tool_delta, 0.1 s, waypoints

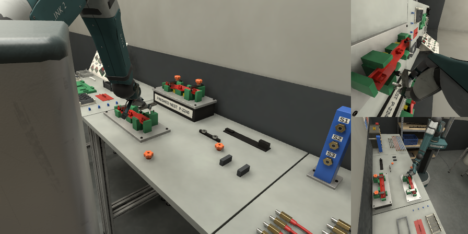R -112 351 873, 61 61 51, -64 0 77, 7, tips 15 31 124, 15 61 125, 7 45 62. Base. Camera 445, 1 42 91, 100 -3 0

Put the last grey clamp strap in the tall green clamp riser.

R504500501501503499493t502516495i503485495m500500500 B500500500
